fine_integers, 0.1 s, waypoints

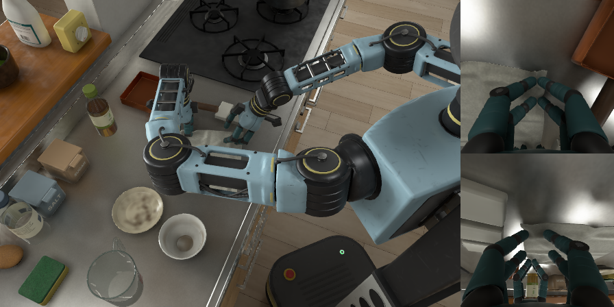R 440 248 26, 20 46 -87, -92 39 0, 21, tips 18 -20 133, 19 17 133, -19 26 131, -19 -26 131. L 514 375 16, 0 0 -100, 91 -42 0, 0, tips 19 8 131, 19 -8 131, -19 -8 131, -19 8 131. Camera -155 494 895, 51 -21 -83, -37 -93 0
43987,24766,2614,-14796,22351,3916,2101,1837,-2037,13299,1857,1685,13309,-1857,2598,13117,-1857,-2589,13128,51373,37459,1593,26419,16976,18,0,1853,769,13120,1857,-849,13107,-1857,-824,13099,-1857,828,13121

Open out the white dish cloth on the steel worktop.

44083,24759,2481,-14774,22303,3874,472,1829,-865,13085,1857,445,12932,-1857,2585,13111,-1857,-2618,13122,51425,37398,1441,26421,16974,5,26,1853,844,13128,1857,-918,13120,-1857,-908,13103,-1857,846,13144
